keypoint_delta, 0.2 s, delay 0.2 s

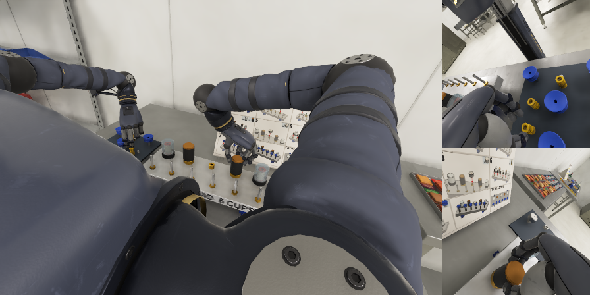R 84 374 500, 0 100 0, 100 0 0, 30, tips 15 22 124, 25 67 126, 6 68 125, -10 43 56, -22 42 51. L -313 431 644, 0 100 0, -36 0 93, 24, tips 15 -27 124, 23 -66 126, 6 -66 125, -10 -40 66, -21 -39 59. Base. Camera 489, 5 55 83, 100 -8 0

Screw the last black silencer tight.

R499500500510500521489500477t500499500i500501500m500501500r500500500l501499501 L500500500499499504502499495t500500500i500500500m500500500r500500500l501500499
